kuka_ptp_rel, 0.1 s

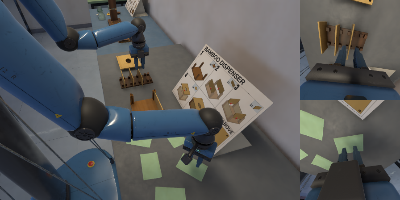R joints 11 17 67 0 -84 -50, 525 -301 50, 0 0 -100, 63 -78 0, 22. L joints 8 12 84 0 -96 -102, 504 279 104, 0 0 -100, 100 -6 0, 26. Torso joints 797. Base. Camera 262 -542 657, 25 68 -69, 94 -35 0

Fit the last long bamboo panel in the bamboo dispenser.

L: PTP_REL {A1 0.14, A2 0.08, A3 -0.99, A4 0.01, A5 0.91, A6 -0.14}
